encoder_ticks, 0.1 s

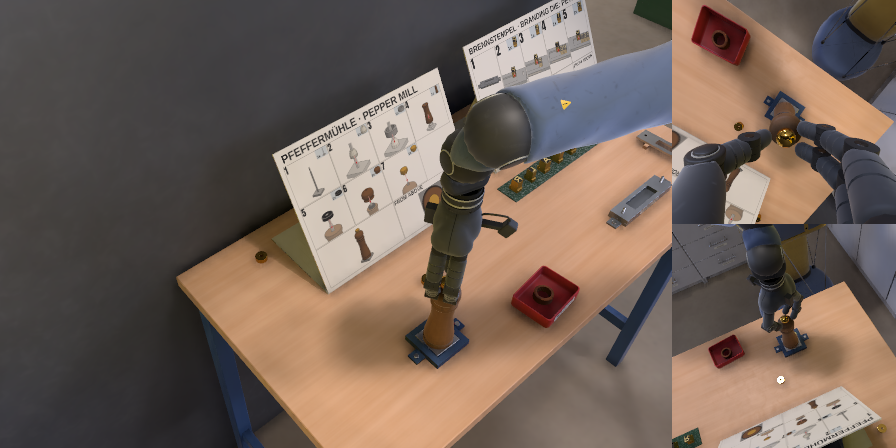R joints 143 37 -128 119 -68 34 44, 643 -220 188, 0 0 -100, -50 86 0, 31, tips 0 -27 176, 15 26 178, -15 26 178. Torso joints 530. Base. Camera 237 337 1034, 53 -43 -73, -63 -77 -1
3674,2470,587,3404,1269,2433,2551,31,0,-27,176,15,26,178,-15,26,178,530,0,0,2048

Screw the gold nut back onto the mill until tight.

3685,2462,570,3405,1286,2438,2270,31,0,-28,176,15,26,178,-15,26,178,530,0,0,2048
